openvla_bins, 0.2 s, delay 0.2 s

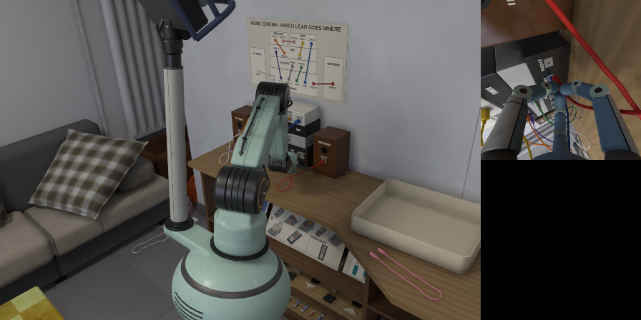R 233 7 1822, 32 -2 95, -70 67 25, 3, tips 0 -12 145, 8 3 138, -8 3 138. Base. Camera 923, -7 -89 -45

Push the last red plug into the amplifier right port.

130 127 133 131 130 127 0 128 128 128 128 128 128 128 128 128 128 128 128
